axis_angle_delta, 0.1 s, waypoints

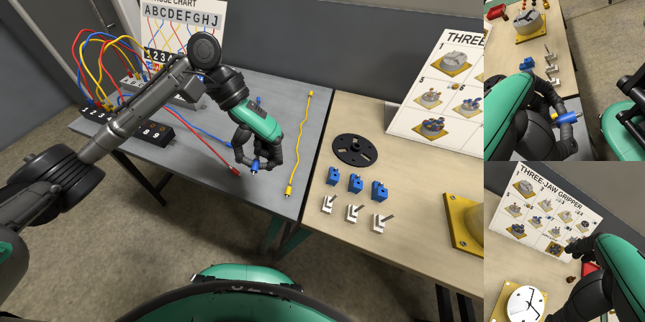R 297 -501 422, 1 0 -100, 86 -51 1, 96, tips 15 -12 123, 21 106 124, 4 106 125, -13 107 122, -28 104 102. L 335 -3 153, -32 5 -95, 14 99 0, 2, tips 18 -33 106, 19 -56 108, 6 -44 65, -9 -40 58, -21 -41 52. Base. Head 5 48. Camera 127 6 473, 57 6 -82, 8 -100 -1

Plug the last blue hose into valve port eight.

right position: 0.0 0.0 0.0; rotation: -0.34 0.29 0.89 0.8
left position: -0.8 7.0 6.6; rotation: -0.17 -0.64 -0.75 16.4; gripper: 0.0; thumb: 0.2 -1.8 -1.2; index: 0.5 2.2 -1.7; middle: 0.0 -0.1 -0.2; ring: 0.0 -0.1 -0.1; little: 0.0 0.0 -0.1
base: 0.0 0.0 0.0
head: 0.0 -0.1
